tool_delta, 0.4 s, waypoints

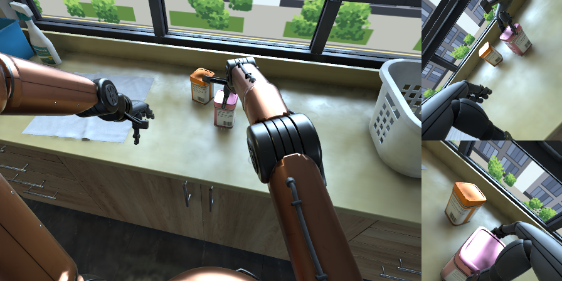R 54 518 639, -20 98 7, 25 -2 97, 76, tips 13 -4 104, 20 86 105, 5 85 106, -8 36 46. L -188 475 454, 0 100 0, -22 0 -97, 81, tips 13 10 103, 18 -89 104, 3 -89 105, -11 -90 102. Camera 1483, 0 76 65, 100 0 0

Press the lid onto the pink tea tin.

R501500495500500500485t500523501i499485502m500489500r500500500 L500500500
